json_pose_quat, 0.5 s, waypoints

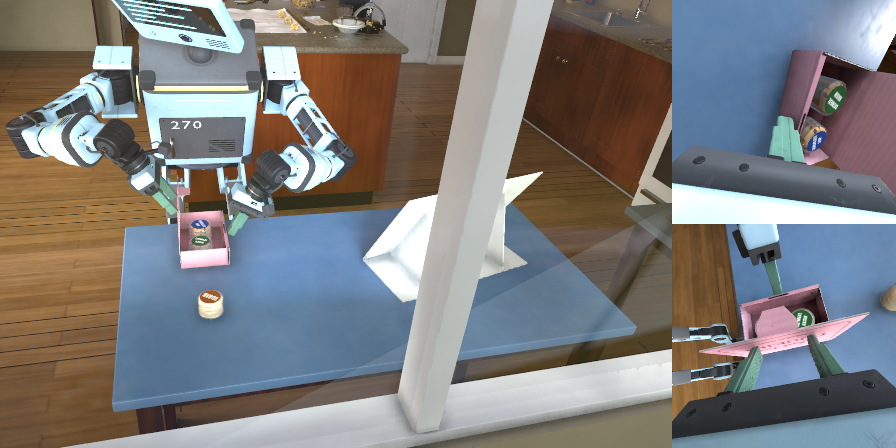R 554 -97 143, -1 55 -83, 100 1 0, 64. L 553 52 47, 0 -50 -86, 0 -86 50, 0. Base. Camera 1836 -43 882, -81 24 -53, 23 97 8
{"right": {"position": [0.554, -0.097, 0.143], "rotation": [0.206, -0.675, -0.680, -0.201], "gripper": 0.064}, "left": {"position": [0.553, 0.052, 0.047], "rotation": [0.260, 0.966, 0.001, 0.001], "gripper": 0.000}, "base": [0.000, 0.000, 0.000]}

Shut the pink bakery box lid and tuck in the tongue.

{"right": {"position": [0.553, -0.060, 0.135], "rotation": [0.180, -0.683, -0.686, -0.178]}, "left": {"gripper": 0.002}}
